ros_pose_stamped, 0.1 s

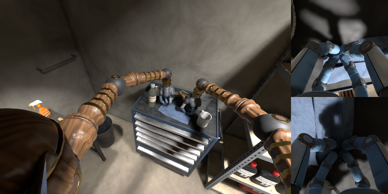R 858 -1 973, 0 14 -99, 63 -77 -11, 23, tips 0 -23 175, 20 0 173, 2 19 173, -19 -1 173. L 872 172 983, -1 -16 -99, 66 -74 11, 8, tips 0 15 177, 13 1 176, -1 -13 176, -13 -1 176. Camera 117 37 1697, 69 32 -66, 42 -91 0
right_pose: {position: {x: 0.8575, y: -0.0007, z: 0.9735}, orientation: {x: -0.940, y: -0.333, z: -0.023, w: 0.067}}
right_gripper: {position: 0.0226}
right_thumb: {thumb_x: 0.0000, thumb_y: -0.0230, thumb_z: 0.1751}
right_index: {index_x: 0.0201, index_y: -0.0002, index_z: 0.1735}
right_middle: {middle_x: 0.0020, middle_y: 0.0192, middle_z: 0.1728}
right_ring: {ring_x: -0.0191, ring_y: -0.0007, ring_z: 0.1725}
left_pose: {position: {x: 0.8722, y: 0.1724, z: 0.9828}, orientation: {x: 0.933, y: 0.350, z: -0.033, w: 0.071}}
left_gripper: {position: 0.0082}
left_thumb: {thumb_x: 0.0000, thumb_y: 0.0148, thumb_z: 0.1766}
left_index: {index_x: 0.0135, index_y: 0.0014, index_z: 0.1762}
left_middle: {middle_x: -0.0005, middle_y: -0.0130, middle_z: 0.1761}
left_ring: {ring_x: -0.0128, ring_y: -0.0006, ring_z: 0.1760}

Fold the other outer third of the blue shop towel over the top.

right_pose: {position: {x: 0.8551, y: -0.0029, z: 0.9713}, orientation: {x: -0.940, y: -0.332, z: -0.023, w: 0.068}}
right_gripper: {position: 0.0169}
right_thumb: {thumb_x: 0.0000, thumb_y: -0.0190, thumb_z: 0.1741}
right_index: {index_x: 0.0151, index_y: -0.0002, index_z: 0.1715}
right_middle: {middle_x: 0.0000, middle_y: 0.0152, middle_z: 0.1718}
right_ring: {ring_x: -0.0151, ring_y: 0.0003, ring_z: 0.1715}
left_pose: {position: {x: 0.8724, y: 0.1725, z: 0.9826}, orientation: {x: 0.933, y: 0.350, z: -0.033, w: 0.071}}
left_gripper: {position: 0.0000}
left_thumb: {thumb_x: 0.0000, thumb_y: 0.0132, thumb_z: 0.1757}
left_index: {index_x: 0.0112, index_y: 0.0000, index_z: 0.1749}
left_middle: {middle_x: 0.0004, middle_y: -0.0102, middle_z: 0.1748}
left_ring: {ring_x: -0.0100, ring_y: 0.0004, ring_z: 0.1743}
